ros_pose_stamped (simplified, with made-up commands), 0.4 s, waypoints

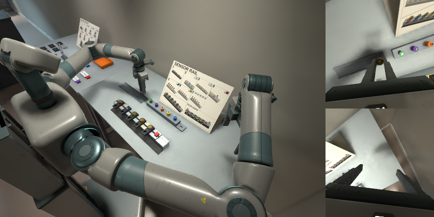R 525 -499 244, 0 0 -100, -65 -76 0, 128. L 576 158 83, 2 0 -100, -21 -98 -1, 27. Base. Camera 52 -587 814, 49 51 -71, 71 -70 -1
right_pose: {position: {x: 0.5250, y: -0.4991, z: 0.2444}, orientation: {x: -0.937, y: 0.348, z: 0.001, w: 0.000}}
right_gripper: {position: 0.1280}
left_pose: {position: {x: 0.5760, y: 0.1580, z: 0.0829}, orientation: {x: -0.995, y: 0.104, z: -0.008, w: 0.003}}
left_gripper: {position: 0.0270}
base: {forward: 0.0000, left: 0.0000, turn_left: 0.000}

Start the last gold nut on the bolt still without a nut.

right_pose: {position: {x: 0.5246, y: -0.4988, z: 0.2445}, orientation: {x: -0.937, y: 0.348, z: 0.000, w: 0.000}}
left_pose: {position: {x: 0.4716, y: 0.1285, z: 0.1029}, orientation: {x: -0.972, y: -0.235, z: 0.000, w: -0.001}}
left_gripper: {position: 0.0001}
base: {forward: -0.0001, left: -0.0002, turn_left: 0.000}
